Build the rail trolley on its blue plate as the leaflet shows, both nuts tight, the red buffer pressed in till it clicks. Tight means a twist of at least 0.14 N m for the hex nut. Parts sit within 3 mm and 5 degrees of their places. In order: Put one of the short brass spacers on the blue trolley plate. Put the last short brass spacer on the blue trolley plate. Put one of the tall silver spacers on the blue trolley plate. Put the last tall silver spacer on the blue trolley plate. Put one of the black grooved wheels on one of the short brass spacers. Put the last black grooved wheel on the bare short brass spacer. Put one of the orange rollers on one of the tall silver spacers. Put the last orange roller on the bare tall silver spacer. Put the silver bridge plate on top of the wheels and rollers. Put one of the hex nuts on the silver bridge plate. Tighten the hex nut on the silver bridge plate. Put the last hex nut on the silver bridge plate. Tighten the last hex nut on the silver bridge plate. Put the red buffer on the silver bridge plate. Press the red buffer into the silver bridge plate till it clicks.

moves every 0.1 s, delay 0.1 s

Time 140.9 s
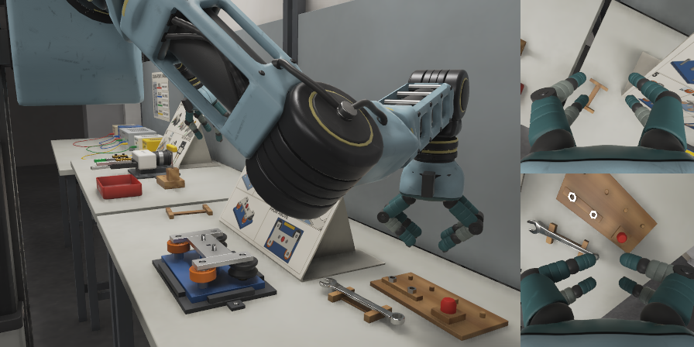C511 R560561412501600503591500459025t519480609i519521609m481522609r481479609e509515349 L470532558530588535576500435056t519536631i519464631m481464631r481536631e385449539

R500540531489469502500t500502499i500498499m500498499r500502499e511500546
R499536518493479501500t500501500i500497500m500499500r500503500
R499530508497488500500t500502499i500497499m500496498r500503499
R499519502t500500501i500500501m500499500r500500501
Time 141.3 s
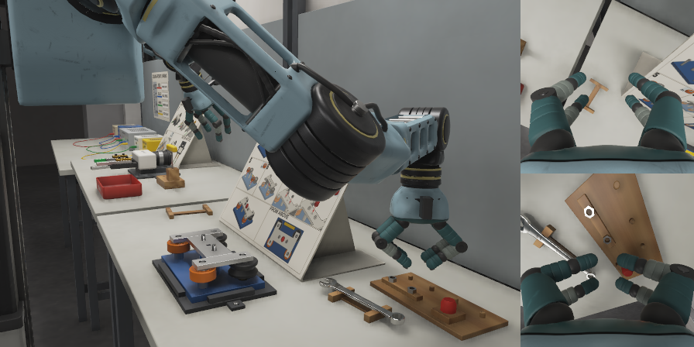C511 R561574422498600491599501490020t519482609i519518609m481518609r481481609e514515365 L470533558530588535576500435056t519536631i519464631m481464631r481536631e385448538

Ri500500501r500501500
Rt500500501
hold
hold
